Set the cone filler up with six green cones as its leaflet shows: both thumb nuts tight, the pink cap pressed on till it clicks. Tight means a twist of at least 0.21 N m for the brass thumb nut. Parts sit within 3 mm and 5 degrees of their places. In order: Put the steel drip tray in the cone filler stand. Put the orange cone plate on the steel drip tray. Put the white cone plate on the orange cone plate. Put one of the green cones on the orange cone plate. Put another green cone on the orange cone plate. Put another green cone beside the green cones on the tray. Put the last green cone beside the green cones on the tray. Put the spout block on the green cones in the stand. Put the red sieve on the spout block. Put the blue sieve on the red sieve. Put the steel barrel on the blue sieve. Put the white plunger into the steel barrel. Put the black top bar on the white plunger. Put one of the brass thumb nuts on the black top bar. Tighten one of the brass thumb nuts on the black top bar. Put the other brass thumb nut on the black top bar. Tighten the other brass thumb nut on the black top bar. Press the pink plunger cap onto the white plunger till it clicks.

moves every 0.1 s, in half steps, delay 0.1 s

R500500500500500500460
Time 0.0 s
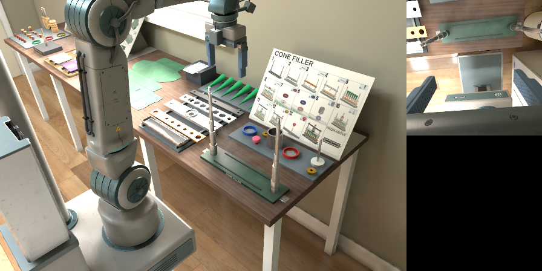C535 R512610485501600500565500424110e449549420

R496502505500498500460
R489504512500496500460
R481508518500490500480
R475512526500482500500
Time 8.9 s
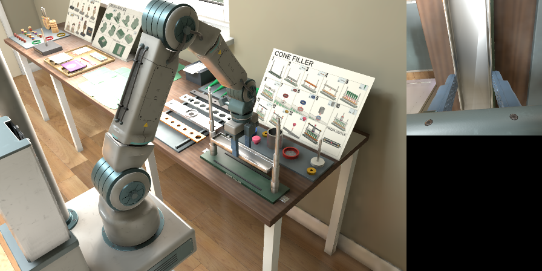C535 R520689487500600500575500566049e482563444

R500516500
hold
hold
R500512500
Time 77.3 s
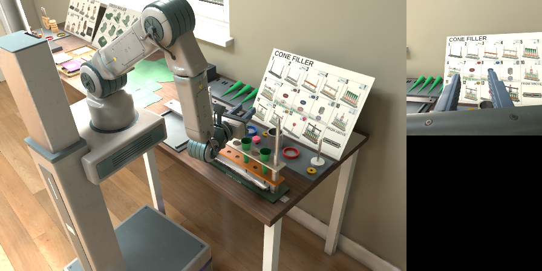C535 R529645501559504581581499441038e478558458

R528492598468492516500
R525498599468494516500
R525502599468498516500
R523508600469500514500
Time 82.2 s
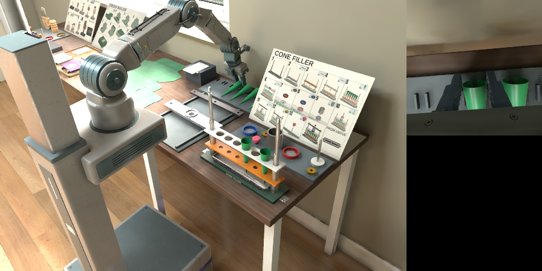C535 R535703642525594522566500425034e477593574

hold
R500500500500500500496
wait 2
R492490493
R484480483
R472460469
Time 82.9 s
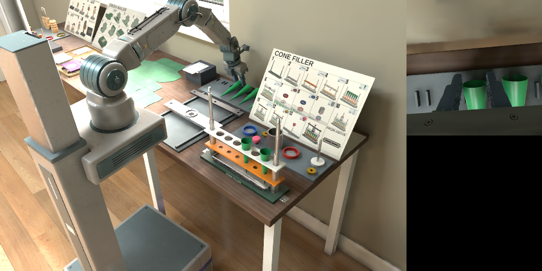C535 R533701641525594522566500425034e476589573

R461444455502500499500
R461432441503502497500
R468428432503502497500
R479426427507502496500
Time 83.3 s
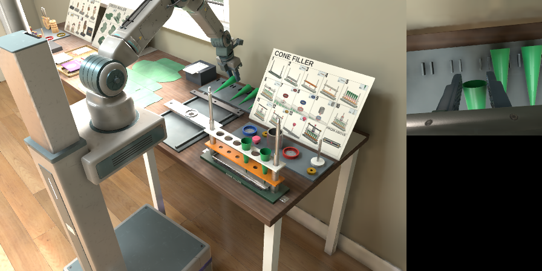C535 R526687629527593524565501424034e470569566

R491426422510502493500
R503430418513502491500
R511434418513504489500
R519436418516504488500
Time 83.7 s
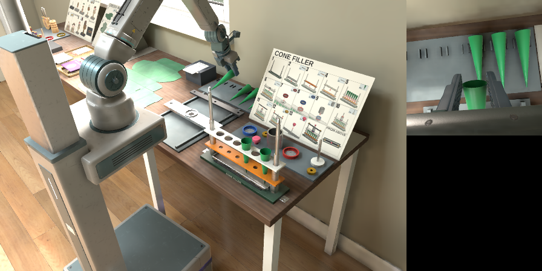C535 R526672611534588532564504423034e466551552

R523436419517502486500
R528438417517502484500
R530440417519502485500
R532442418519502485500
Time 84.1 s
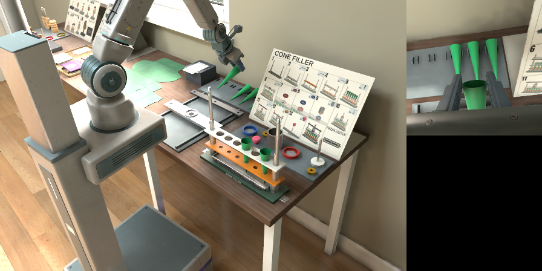C535 R531658593544579543563507423034e466540533

R535442416520502483500
R535442416520500481500e494476419
R535444414520500481500
R532446411519498478500
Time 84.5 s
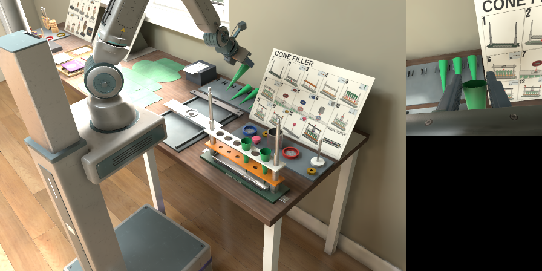C535 R539644574555564553563509423034e465534514

R529448408519498476500
R523452407519496476500
R518456403517494476500
R510460401515492475500
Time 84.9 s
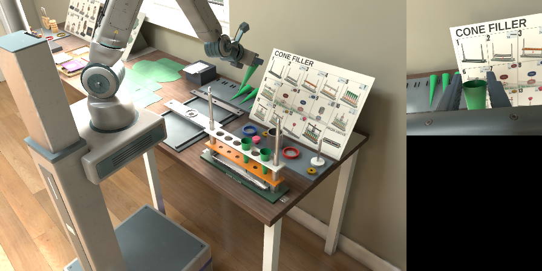C535 R544633553563546563567508427034e462532501

R498464399516490473500
R480472403518486472500
R467480405520484473500
R451490411520482475500
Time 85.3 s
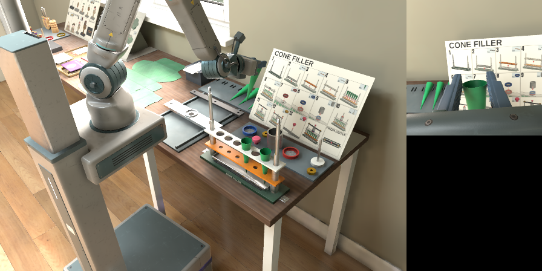C535 R540626532563524573575503434034e464534488

R436500419521480477500
R422510430523482478500
R416518438525486478500
R416526446526490483500e534566406
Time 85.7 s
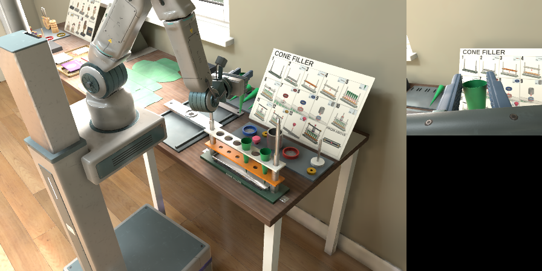C535 R523627515556500583583500444034e470543472

R418532453527494485500e530578403
R430538463524500488500
R447540474519502493500
R467536486512502495500
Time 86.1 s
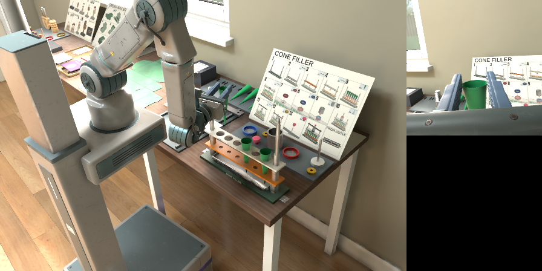C535 R507635507554481582583502445034e475559453

R483530495
R494518500
R498506501500500500500
hold
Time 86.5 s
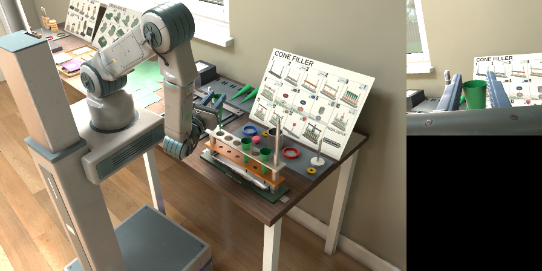C535 R505639506555478581583502445034e477565450

hold
R499510498
R497522495502498499500
R499538496
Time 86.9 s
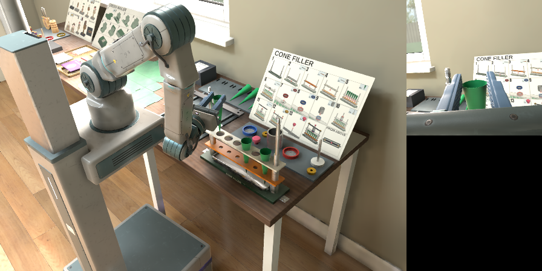C535 R504641505554477581583503445034e478568448

R500554500
R500564500
R500568500
R500568500
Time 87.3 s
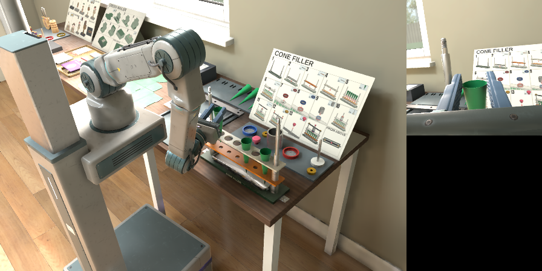C535 R505654505554477581584503445034e484583443

R500564500
R500552500
R499536502
R499526502
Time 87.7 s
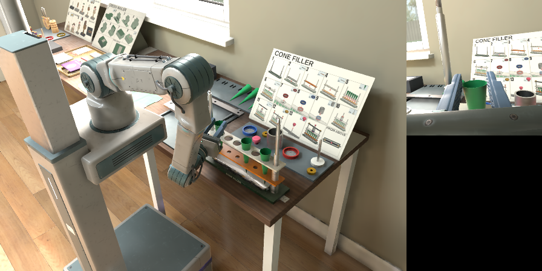C535 R505665505554477581584503445034e486595441

R500520500
hold
hold
R500500500500500500500
